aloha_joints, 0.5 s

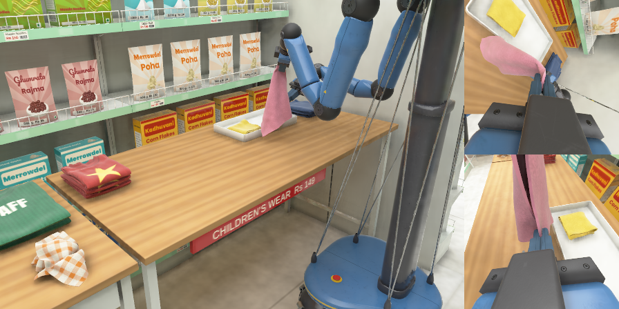R joints -2 5 99 59 -85 -79, 505 -12 974, 17 86 -49, 98 -13 11, 5. L joints -9 9 138 24 -107 55, 484 60 1136, 50 -48 -72, 30 -68 67, 7. Torso joints 737. Base. Camera -518 1423 1454, 64 -66 -40, -72 -69 -1
[-0.165, 0.156, 2.414, 0.422, -1.867, 0.963, 0.07, -0.032, 0.090, 1.719, 1.024, -1.491, -1.381, 0.05, 0.737, 0.000, 0.000, 0.000]

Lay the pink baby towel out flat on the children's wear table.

[-0.171, 0.151, 2.405, 0.387, -1.853, 0.717, 0.08, -0.035, 0.070, 1.815, 0.916, -1.507, -1.352, 0.00, 0.737, 0.000, 0.000, 0.000]
